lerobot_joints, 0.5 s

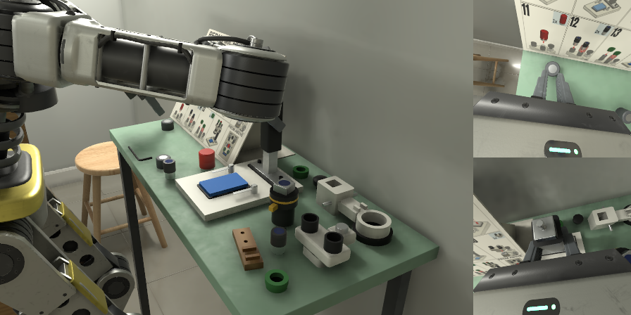R joints 80 38 -97 121 31 -77 88, 488 -93 144, 71 6 -71, 9 -100 0, 36. L joints 83 86 -119 140 -152 58 -102, 337 305 63, 50 3 -87, 5 -100 -1, 18. Torso joints 403. Base. Camera 78 -847 484, 36 82 -44, 92 -40 -1
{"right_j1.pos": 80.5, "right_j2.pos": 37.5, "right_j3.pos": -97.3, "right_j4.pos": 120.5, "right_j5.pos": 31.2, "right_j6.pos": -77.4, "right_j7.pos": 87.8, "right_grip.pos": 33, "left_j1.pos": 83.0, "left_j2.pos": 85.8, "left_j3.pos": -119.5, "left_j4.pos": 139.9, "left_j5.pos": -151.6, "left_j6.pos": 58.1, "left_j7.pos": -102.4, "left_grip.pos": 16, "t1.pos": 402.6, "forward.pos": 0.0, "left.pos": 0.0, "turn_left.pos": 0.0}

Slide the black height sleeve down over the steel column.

{"right_j1.pos": 76.1, "right_j2.pos": 36.5, "right_j3.pos": -101.0, "right_j4.pos": 117.5, "right_j5.pos": 24.6, "right_j6.pos": -74.1, "right_j7.pos": 90.6, "right_grip.pos": 28, "left_j1.pos": 82.9, "left_j2.pos": 85.7, "left_j3.pos": -119.5, "left_j4.pos": 139.9, "left_j5.pos": -151.7, "left_j6.pos": 58.1, "left_j7.pos": -102.4, "left_grip.pos": 16, "t1.pos": 402.9, "forward.pos": -0.2, "left.pos": 0.0, "turn_left.pos": 0.0}
